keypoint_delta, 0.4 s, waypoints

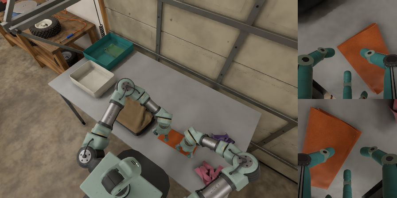R 228 1081 333, 0 100 -1, -58 -1 -81, 60, tips 0 -38 146, 33 19 147, -33 19 147. L 87 1075 436, 0 100 -1, 59 1 81, 59, tips 0 38 147, 32 -19 147, -33 -18 146. Base. Camera 1959, 0 83 56, 100 0 0

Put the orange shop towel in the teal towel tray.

R513519489495499502506501505t500501500i500500500m500500500 L507523480502499509504502497t500500500i500500500m500500500
